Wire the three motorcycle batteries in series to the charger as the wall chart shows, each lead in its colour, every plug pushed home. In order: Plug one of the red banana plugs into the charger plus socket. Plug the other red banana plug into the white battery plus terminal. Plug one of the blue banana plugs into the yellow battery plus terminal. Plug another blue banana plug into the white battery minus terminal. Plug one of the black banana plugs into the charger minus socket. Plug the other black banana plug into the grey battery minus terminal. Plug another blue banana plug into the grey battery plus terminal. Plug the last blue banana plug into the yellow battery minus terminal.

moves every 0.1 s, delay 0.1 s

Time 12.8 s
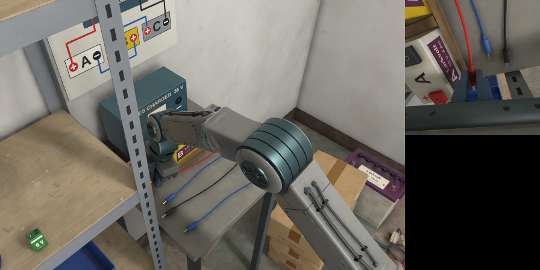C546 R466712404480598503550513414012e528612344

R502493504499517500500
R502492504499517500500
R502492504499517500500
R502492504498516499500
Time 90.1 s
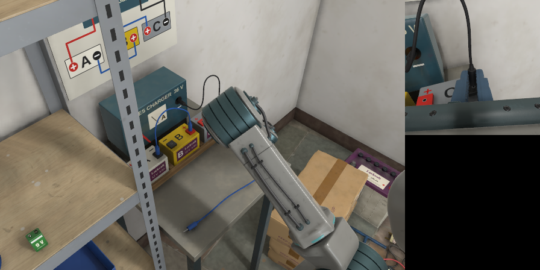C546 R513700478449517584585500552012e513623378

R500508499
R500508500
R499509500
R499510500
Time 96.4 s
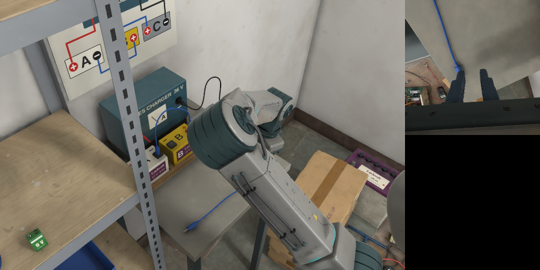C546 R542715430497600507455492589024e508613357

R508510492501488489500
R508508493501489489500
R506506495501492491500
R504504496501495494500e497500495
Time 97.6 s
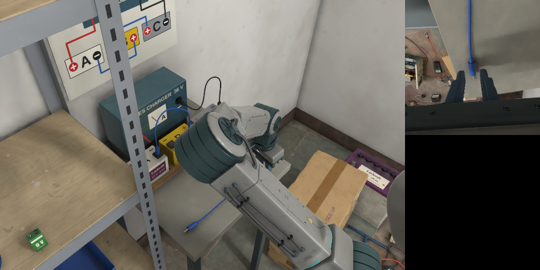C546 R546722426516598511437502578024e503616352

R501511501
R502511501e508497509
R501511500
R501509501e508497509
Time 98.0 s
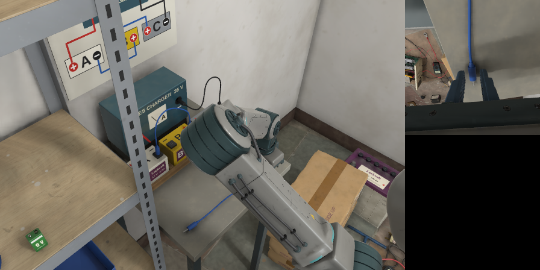C546 R547726426516598511437502578024e506615356

R501507501
R501505501e507496506
hold
hold
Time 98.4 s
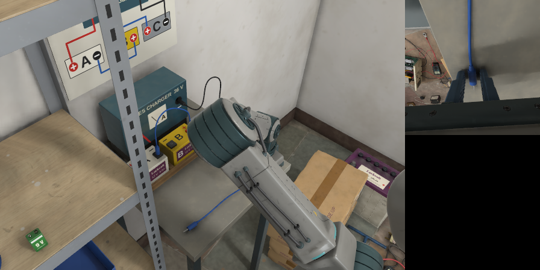C546 R547729427516598511437502578024e508613358

hold
R500500500500499500476
R500500500
hold
hold
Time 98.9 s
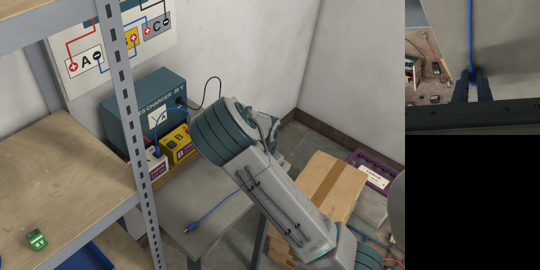C546 R547729427516598511436502577012e508613358

hold
hold
R500494500
R500488500
R499483500499501501500
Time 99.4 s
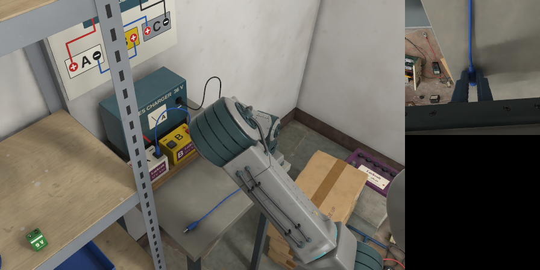C546 R547726427515598511436502577012e509612357

R497480500498502503500
R493480500497504506500
R491483501497506508500
R488486502496507510500
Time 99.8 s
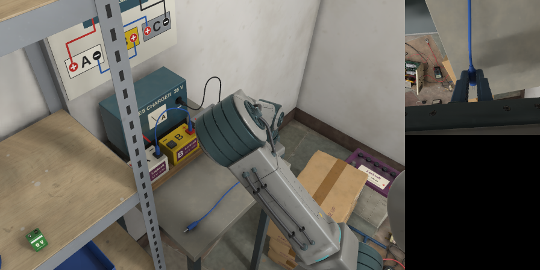C546 R545718427508599507441499581012e512608355

R486487502495508511500
R486488502495508512500
R485488502495508512500
R484487503495508513500
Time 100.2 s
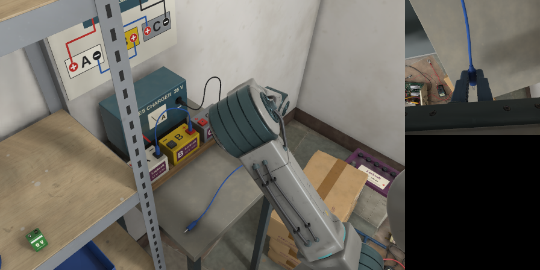C546 R539714427494600501450496586012e516605357

R483487503495507513500e510497507
R483487504495506513500
R482487504495507513500
R482486505495507513500
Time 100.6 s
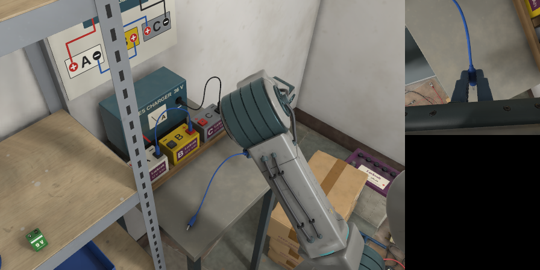C546 R530707429472596495462494592012e522603360

R482486505495507513500
R482487505495506513500
R482488506496506513500
R484490507496506514500
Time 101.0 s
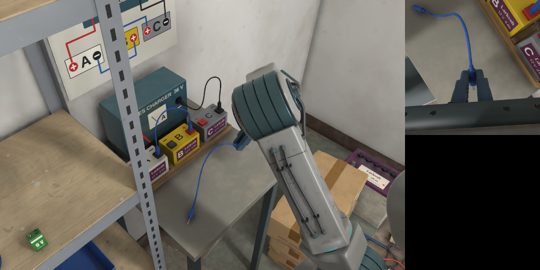C546 R523702432456589493471494595012e526602363

R485491508496506514500
R486493509496505514500
R485494509496505514500
R485494509496505514500
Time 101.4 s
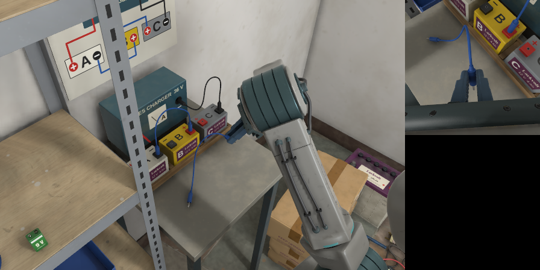C546 R516698435438578492480494598012e530603368

R486494509496505514500e502508514
R487494510497505514500
R487494511497504514500
R489495512497504515500
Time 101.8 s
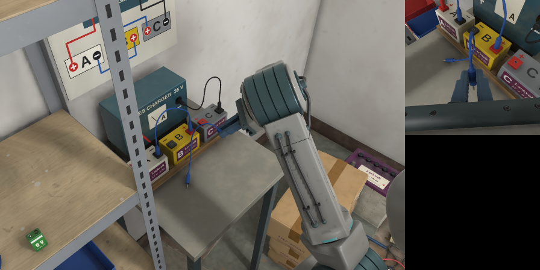C546 R510696440423563494489496599012e531606374

R490497514497504515500
R491498516497504515500
R493499517498504515500
R493499517498504515500
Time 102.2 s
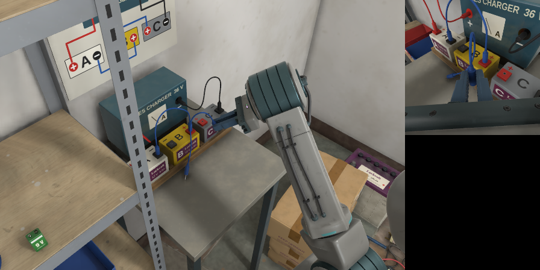C546 R506694447409542497496498600012e535613384

R493499518498504514500
R491500520498503513500
R490500521499503511500
R488501521499502509500
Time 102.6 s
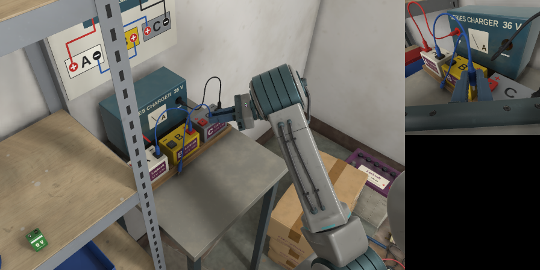C546 R502694455403525500500500600012e537618391

R488501519500502506500
R489504514500501504500
R491504507
R495503502
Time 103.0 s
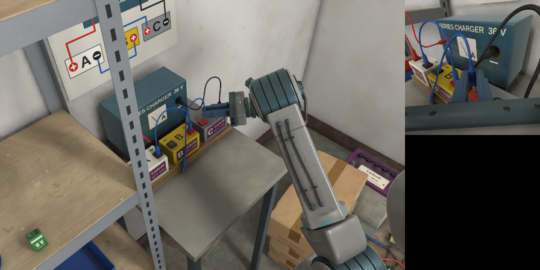C546 R498695462401517502502500600012e538625396

hold
R500500500
hold
hold
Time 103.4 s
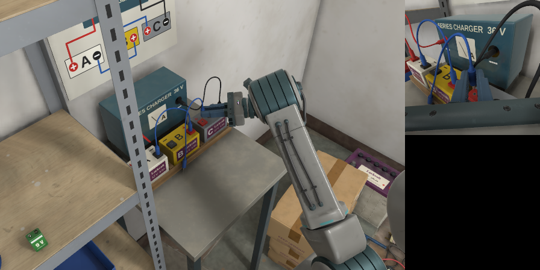C546 R497695462401517502502500600012e537626396

R500502500
R500504500
R500505501
R500504500
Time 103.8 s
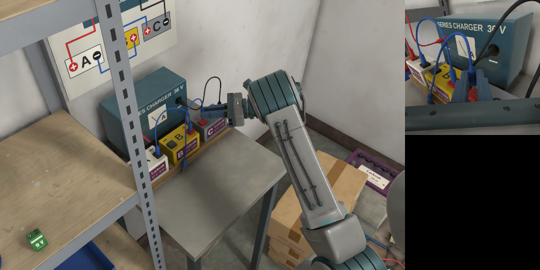C546 R497696462401517502502500600012e537626397

R500504500
R500504500
R500504500
R500504500
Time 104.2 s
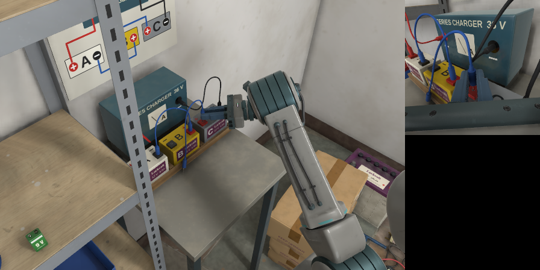C546 R497698462401517502502500600012e537628398

R500505500
R500505500
R500505500
R500505500
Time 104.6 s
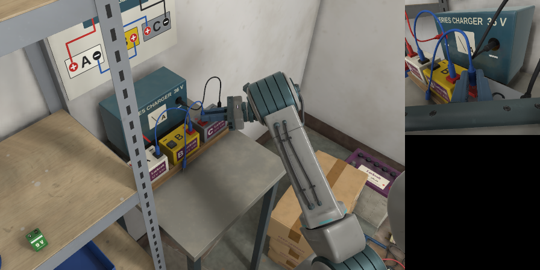C546 R497700462401517502502500600012e537629398

R500505501
R499506501
R499507501
R499508501e495504501
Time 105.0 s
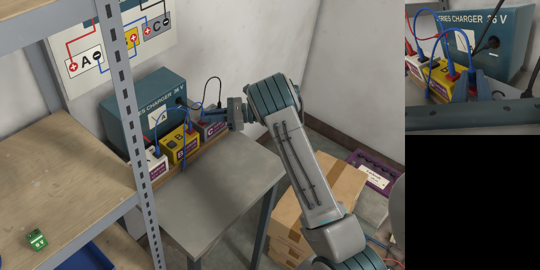C546 R497701462401516502502500600012e537630399

R499509500
R499508500
hold
hold
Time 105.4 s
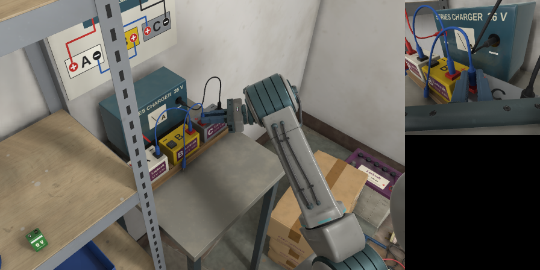C546 R497702462401516502502499600012e536631400

hold
R500506501
R500505501
R500504501
R499502501
R499501500
R499500500
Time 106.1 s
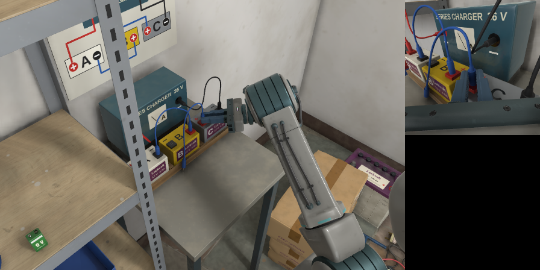C546 R497702462401516502502500600012e536630399

hold
hold
R500500500500500500514
R500499500500500500511
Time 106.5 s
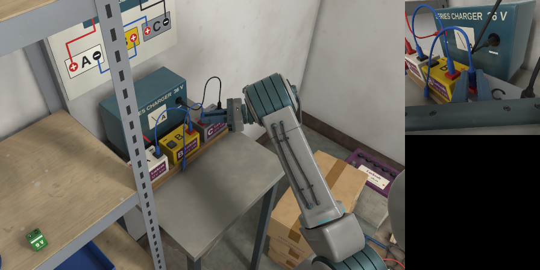C546 R497702462401517502502500600026e536630399

hold
hold
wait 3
R506499500
R513498500
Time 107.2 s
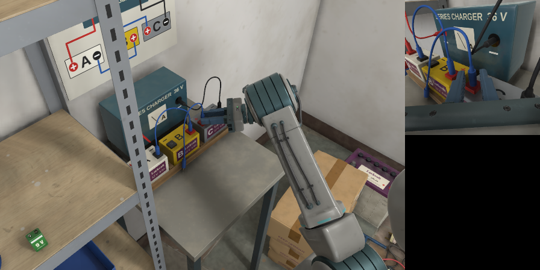C546 R497702462401517502502500600023e537630399

R519497498499502500500
R520498494498504500500
R516500489497507500500
R510503484497510501500
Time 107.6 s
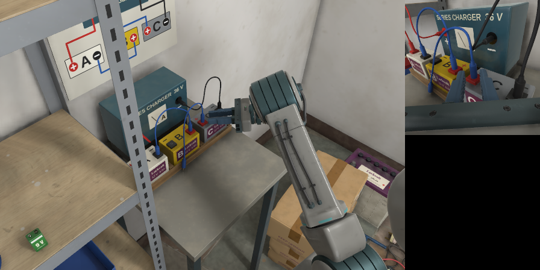C546 R504701461402517505505501600023e539628399

R503504480496512501500
R500506478495513501500
R497507478494513501500
R496508478494514500500
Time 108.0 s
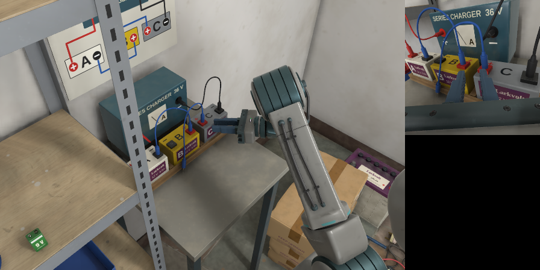C546 R506703452404516523525509596023e537620392

R494509478494513499500
R492510477493513498500
R490511478492512497500
R489511478491512497500
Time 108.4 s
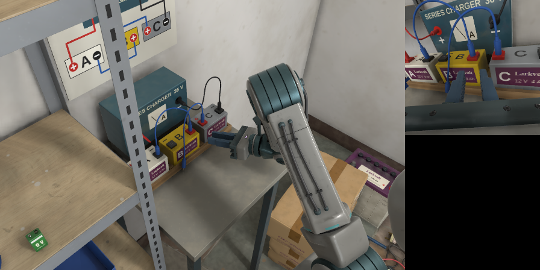C546 R504706444410520539542516589023e534615387

R488512479491512497500
R487512480491512497500
R484513482491511496500
R483513485491511496500
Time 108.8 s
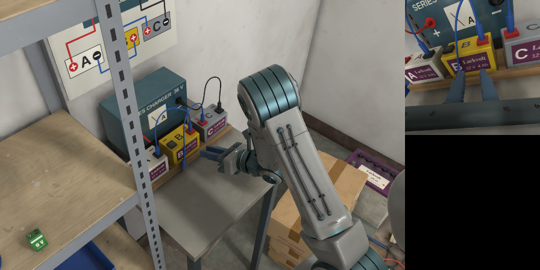C546 R499712435419529551558526577023e529611379

R483513488491510495500
R483512490492509495500
R486508493494507496500
R491506495495505497500
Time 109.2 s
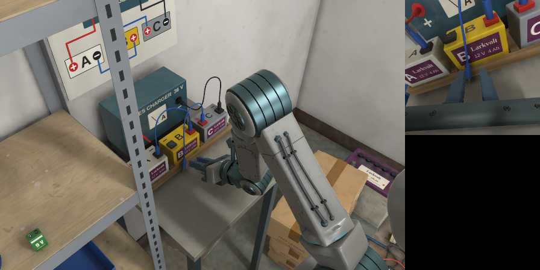C546 R490718429430542558571531563023e523607368

R496503497
R499501499499501500500
hold
hold
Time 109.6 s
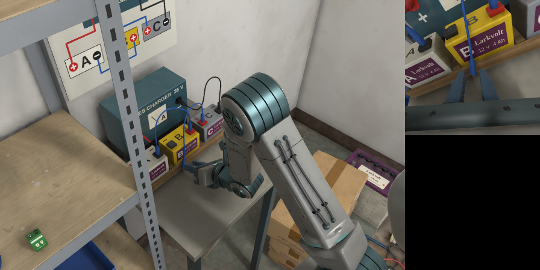C546 R489719428433545559574532559023e522607367

R498501502
R496502504
R494504505501500500500
R493505507
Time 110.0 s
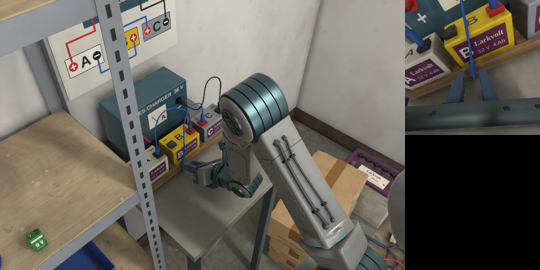C546 R488720429433545559574532559023e522607367

R492505508
R492505508
R493504506
R495503504501500500500
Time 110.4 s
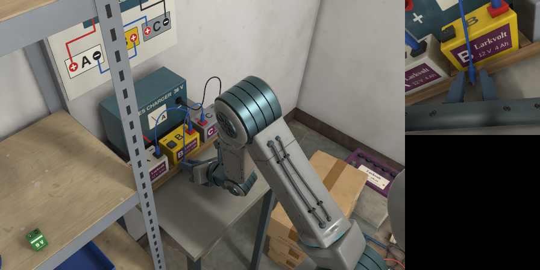C546 R485722432433545559574532559023e519610369

R498501502
hold
R500500500
hold
R500500500500500500477
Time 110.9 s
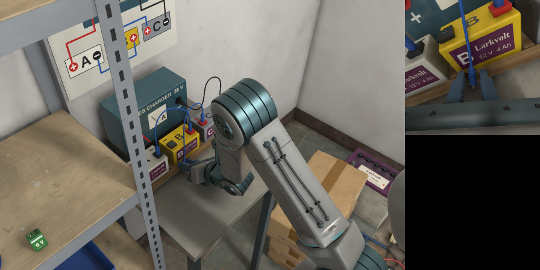C546 R484723433433544560574531560023e518611369

hold
hold
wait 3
R501496498
R503492497
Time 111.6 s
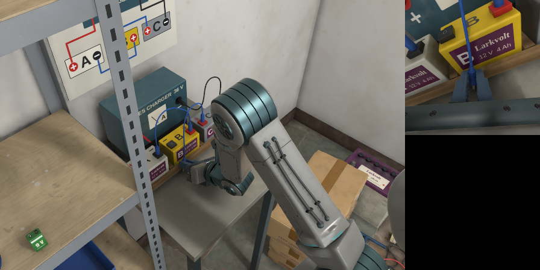C546 R484723433433544560574531560012e518611369

R504487496501499500500
R504483496502498500500
R504481497504495500500
R503481498507492500500
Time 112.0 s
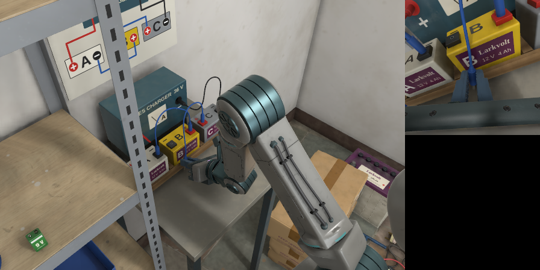C546 R485718431432543560573530561012e521607366

R502482499508491500500
R500483499509490500500
R500482499509489501500
R500482499509489501500
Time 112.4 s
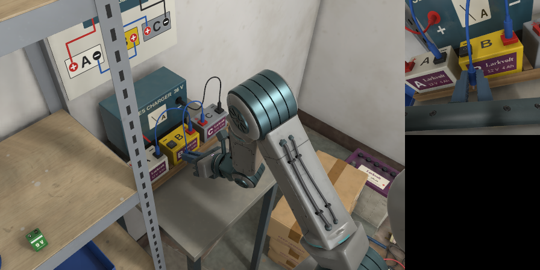C546 R486709431425537555565522573012e525604366

R500482500510489500500
R497482502510489500500
R494482505509490500500
R492482509508491500500
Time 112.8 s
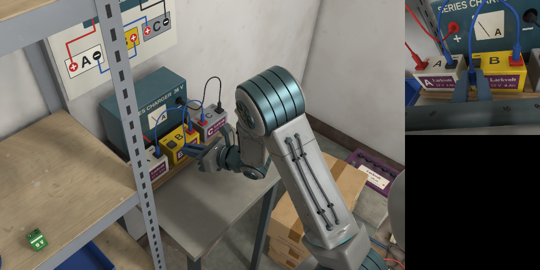C546 R484701431416529545550509586012e529602366

R488485511507492500500
R484489512505494501500
R483495511503497501500
R483499510502499500500
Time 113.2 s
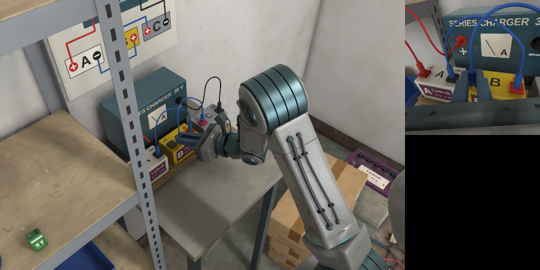C546 R480695435412526539541501591012e529602367

R486502507
R491504504500500500500
R496503502
hold
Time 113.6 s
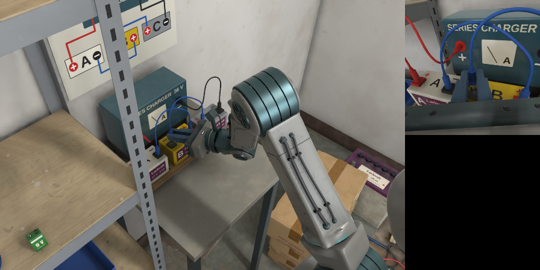C546 R474696439411525539540500592012e526605368

hold
hold
R502501500
R502503500
R502504500
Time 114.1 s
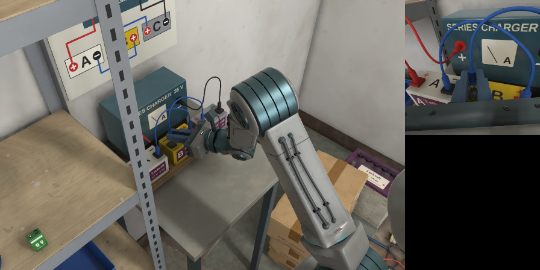C546 R474696439411525539540500592012e526605369

R500504500
R500504500
R500504500
R500504500
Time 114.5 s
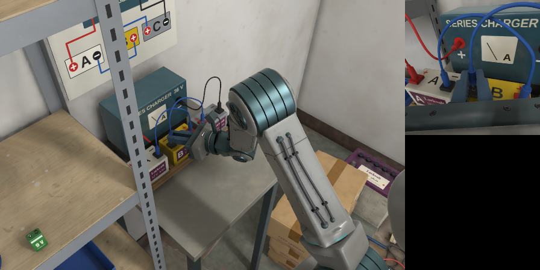C546 R474698439411525539540500592012e525607370

R500504500
R500505500
R501505500
R501505500
